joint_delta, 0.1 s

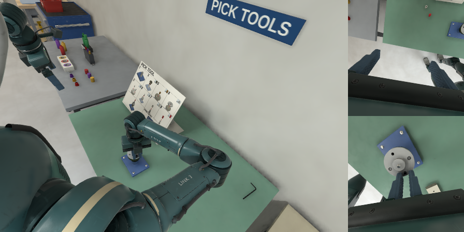R joints 73 31 -92 108 -107 85 38, 393 -82 102, 0 0 -100, 65 -76 0, 14. L joints 117 63 -88 122 98 -98 -155, 404 254 379, 30 2 -95, -54 -82 -19, 110. Torso joints 495. Base. Camera 29 -320 747, 71 20 -68, 37 -92 11

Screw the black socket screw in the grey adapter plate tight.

R521500477495513483194508 B500500500
